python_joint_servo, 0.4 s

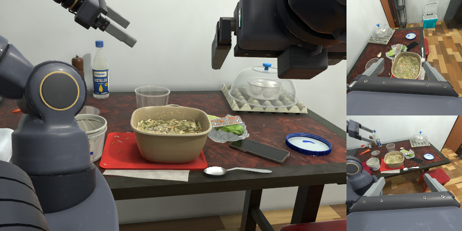R joints -23 -7 -14 116 41 60 89, 354 -66 1126, 18 85 -50, 98 -20 2, 110. L joints 25 -61 -16 134 2 45 125, 215 378 1099, 82 18 -55, 6 -97 -22, 110. Torso joints 455. Camera 165 -422 1201, 20 91 -36, 98 -19 5
right.servo_j([-0.396, -0.124, -0.253, 2.016, 0.717, 1.044, 1.549])
right.gripper.move(0.110)
left.servo_j([0.434, -1.062, -0.272, 2.330, 0.039, 0.785, 2.175])
left.gripper.move(0.110)
torso.move(0.455)

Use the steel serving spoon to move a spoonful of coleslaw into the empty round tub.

left.servo_j([0.408, -1.020, -0.271, 2.307, 0.017, 0.799, 2.140])
left.gripper.move(0.070)
